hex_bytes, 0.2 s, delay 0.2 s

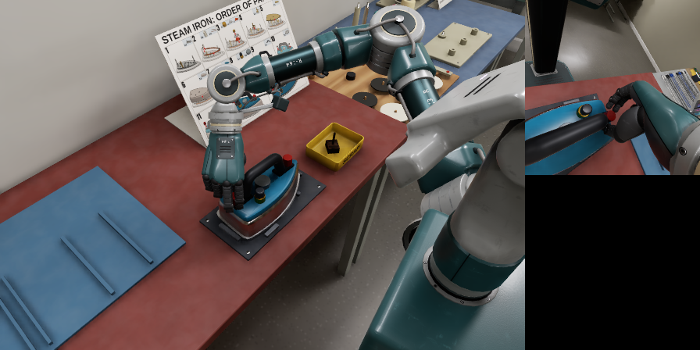R -54 604 513, 0 100 0, -2 0 -100, 27, tips 15 24 124, 24 66 125, 6 67 125, -9 40 62, -22 39 56. Base. Camera 707, 0 72 69, 100 0 0

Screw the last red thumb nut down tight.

7FD8057FB7FC801639BCB800800800800800800800800800800800800800800800800800800
